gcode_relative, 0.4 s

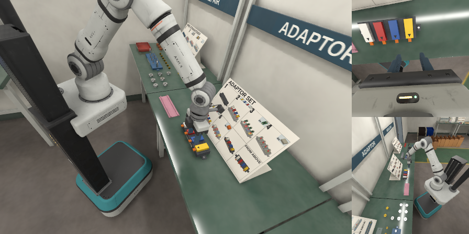R 152 -537 946, 0 0 -100, -57 -82 0, 50. Base. Camera -263 -694 1480, 61 37 -70, 58 -81 7

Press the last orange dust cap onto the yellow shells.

G91 G1 X-9.3 Y6.3 Z13.7 A0.0 B0.0 C0.0 S49.8
